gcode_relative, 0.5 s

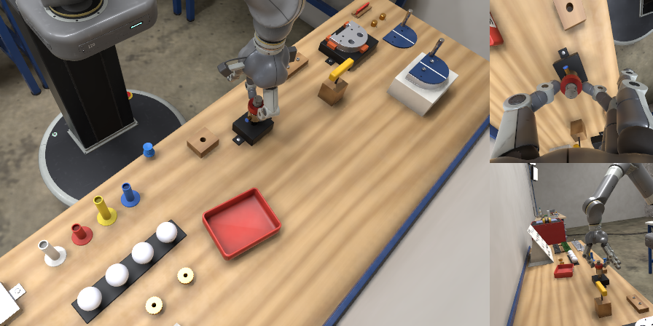R 529 178 107, 0 0 -100, -93 36 0, 38, tips 0 -32 175, 30 97 177, 0 29 178, -30 97 177. Camera 904 -278 809, -33 40 -86, 66 75 9

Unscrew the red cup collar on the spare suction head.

G91 G1 X-0.3 Y-0.4 Z-0.1 A0.0 B0.0 C-53.2 S47.5
M100 (thumb) 0.0 -3.1 0.1
M100 (index) 0.0 14.2 -9.2
M100 (middle) 0.0 4.9 0.3
M100 (ring) 0.0 14.2 -9.2
